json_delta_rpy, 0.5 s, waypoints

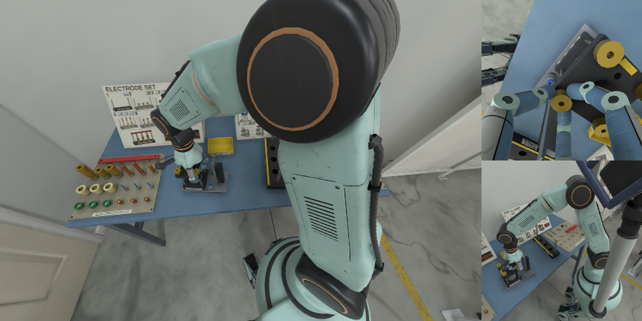R 396 205 1008, -1 0 -100, 95 -31 -1, 19, tips 0 -17 147, 15 7 146, -14 12 147. Base. Head -24 54. Camera 39 180 1520, 53 -24 -81, -41 -91 0

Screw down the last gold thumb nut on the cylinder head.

{"arm": {"position": {"x": -0.9, "y": 0.4, "z": -0.2}, "rotation": {"roll": 0.1, "pitch": 0.0, "yaw": 0.1}, "grip": 0.26, "thumb": {"thumb_x": 0.0, "thumb_y": -9.4, "thumb_z": -1.0}, "index": {"index_x": 7.5, "index_y": 6.1, "index_z": -0.2}, "middle": {"middle_x": -8.5, "middle_y": 2.6, "middle_z": -0.8}}, "base": {"forward": 0.1, "left": 0.1, "turn_left": 0.0}}
